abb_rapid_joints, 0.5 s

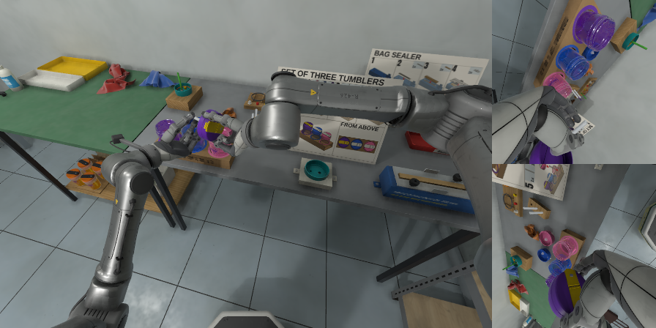R joints 74 44 -67 114 -131 50 33, 589 90 240, 53 85 -1, 14 -10 -98, 77, tips 11 4 134, 26 97 136, 7 97 135, -11 46 60. L joints 9 13 -5 128 45 -54 157, 638 151 226, 62 -61 49, -42 26 87, 20, tips 15 -31 134, 25 -67 135, 7 -68 135, -11 -45 63. Torso joints 728. Base. Camera 134 0 604, 66 0 -75, 0 -100 0
T_ROB_R: MoveAbsJ [74.3,43.6,-67.3,114.3,-130.6,50.1,33.5], vmax, fine, tool0;
T_ROB_R: g_MoveTo 76.8;
T_ROB_R: Set_thumb [11.0,4.3,133.9];
T_ROB_R: Set_index [26.0,97.4,135.7];
T_ROB_R: Set_middle [7.1,97.2,135.2];
T_ROB_R: Set_ring [-10.7,46.3,60.1];
T_ROB_L: MoveAbsJ [9.1,13.3,-5.5,128.0,44.8,-54.3,156.6], vmax, fine, tool0;
T_ROB_L: g_MoveTo 19.9;
T_ROB_L: Set_thumb [15.4,-31.2,134.2];
T_ROB_L: Set_index [25.3,-67.0,135.3];
T_ROB_L: Set_middle [7.4,-67.6,135.5];
T_ROB_L: Set_ring [-10.6,-45.1,63.2];
Set_torso [728.0];
Set_base [0.0,0.0,0.0];

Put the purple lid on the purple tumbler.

T_ROB_R: MoveAbsJ [73.4,45.3,-67.0,116.6,-131.0,50.3,33.9], vmax, fine, tool0;
T_ROB_R: g_MoveTo 61.8;
T_ROB_R: Set_thumb [11.0,28.5,132.3];
T_ROB_R: Set_index [24.9,86.4,135.8];
T_ROB_R: Set_middle [6.9,85.2,133.5];
T_ROB_R: Set_ring [-10.7,45.6,60.2];
T_ROB_L: MoveAbsJ [2.7,16.8,-3.5,130.3,51.4,-51.5,152.4], vmax, fine, tool0;
T_ROB_L: g_MoveTo 58.9;
T_ROB_L: Set_thumb [11.8,-10.9,134.3];
T_ROB_L: Set_index [25.3,-88.9,135.5];
T_ROB_L: Set_middle [6.7,-89.0,135.7];
T_ROB_L: Set_ring [-10.6,-44.0,70.5];
Set_torso [729.8];
Set_base [-0.1,0.0,0.0];
